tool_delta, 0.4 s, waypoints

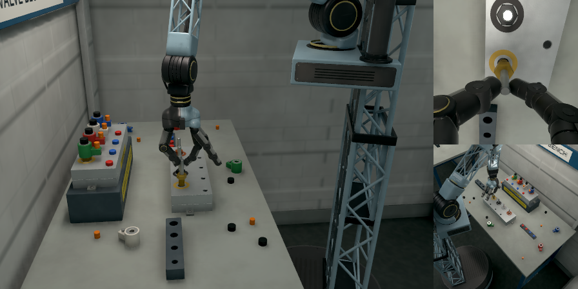R -101 534 1135, 0 100 0, 99 0 14, 7, tips 0 -17 175, 30 95 176, 0 13 178, -30 107 171. Base. Camera 684, 0 39 92, 100 -1 0

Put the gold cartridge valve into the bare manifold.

R500498508500500500493t500513495i500501500m500479490r500501500 B500500500
